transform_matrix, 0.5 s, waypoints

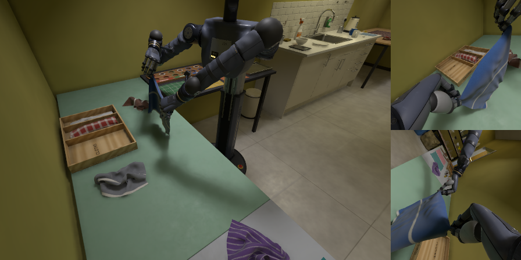R 438 -222 342, 52 -7 -85, 47 85 22, 0, tips 14 45 124, 20 52 126, 4 48 125, -12 47 122, -28 49 110. L 522 -10 233, -23 -28 -93, -71 70 -3, 0, tips 14 -41 125, 21 -51 126, 4 -48 125, -13 -47 121, -28 -49 109. Base. Camera 1059 566 732, -63 -48 -61, -62 78 2
right matrix: -0.710 0.474 0.521 0.438 0.516 0.853 -0.074 -0.222 -0.480 0.216 -0.851 0.342; gripper: 0.000; thumb: 0.014 0.045 0.124; index: 0.020 0.052 0.126; middle: 0.004 0.048 0.125; ring: -0.012 0.047 0.122; little: -0.028 0.049 0.110
left matrix: -0.665 -0.710 -0.231 0.522 -0.654 0.703 -0.279 -0.010 0.361 -0.034 -0.932 0.233; gripper: 0.000; thumb: 0.014 -0.041 0.125; index: 0.021 -0.051 0.126; middle: 0.004 -0.048 0.125; ring: -0.013 -0.047 0.121; little: -0.028 -0.049 0.109
base: 0.000 0.000 0.000

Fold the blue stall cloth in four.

right matrix: -0.590 0.714 0.378 0.444 0.739 0.666 -0.104 -0.238 -0.325 0.218 -0.920 0.328; thumb: 0.017 0.063 0.116; index: 0.019 0.037 0.120; middle: 0.005 0.044 0.122; ring: -0.012 0.048 0.122
left matrix: -0.656 -0.746 -0.115 0.529 -0.713 0.663 -0.231 -0.014 0.248 -0.070 -0.966 0.247; thumb: 0.019 -0.069 0.112; index: 0.019 -0.034 0.118; middle: 0.005 -0.041 0.121; ring: -0.013 -0.048 0.121; little: -0.028 -0.050 0.109
